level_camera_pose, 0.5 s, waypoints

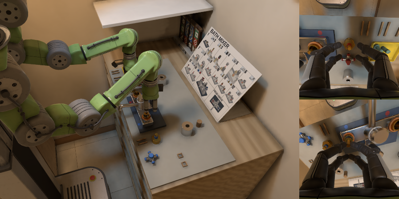R 1 773 694, 0 100 0, -7 0 100, 6, tips 19 -12 147, 18 10 147, -18 4 146, -18 -7 146. L -96 815 925, 0 100 0, -33 0 95, 37, tips 19 26 147, 18 -26 146, -18 -26 147, -18 26 147. Base. Camera 896, 0 72 69, 100 0 0
R500693423500600500493500600006t500500500i500500500m500500500r500500500 L476704481500600500467500595037t500500500i500500500m500500500r500500500 B500500500

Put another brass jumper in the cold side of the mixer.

R500698423500600500493500600000t500507498i500491497m500491496r500508497 Lr500501500
